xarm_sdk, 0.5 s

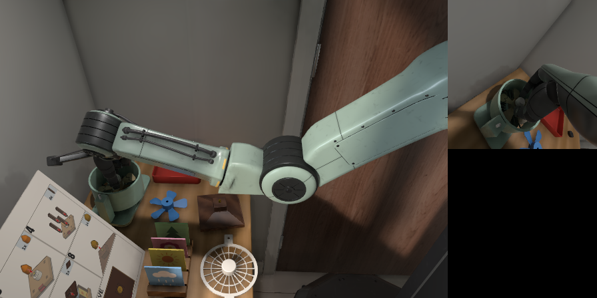R 764 -163 835, 2 -1 -100, 28 -96 2, 15, tips 19 33 148, 20 81 150, 8 52 90, -13 49 80. Base. Camera 468 411 1426, 3 -76 -65, -100 -4 0
arm.set_servo_cartesian([764.1, -162.7, 834.6, 179.0, -0.9, 16.3])
arm.set_gripper_position(111)
arm.move_thumb(18.8, 32.5, 148.5)
arm.move_index(20.1, 80.8, 150.4)
arm.move_middle(8.3, 52.5, 89.6)
arm.move_ring(-13.4, 48.5, 79.7)
base.move(0.0, 0.0, 0.0)

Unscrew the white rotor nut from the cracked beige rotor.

arm.set_servo_cartesian([763.5, -163.5, 835.7, 179.8, -0.1, 11.2])
arm.set_gripper_position(112)
arm.move_thumb(19.0, 32.9, 148.5)
arm.move_index(20.0, 80.6, 150.4)
arm.move_middle(8.3, 52.5, 89.8)
arm.move_ring(-13.4, 48.5, 79.8)
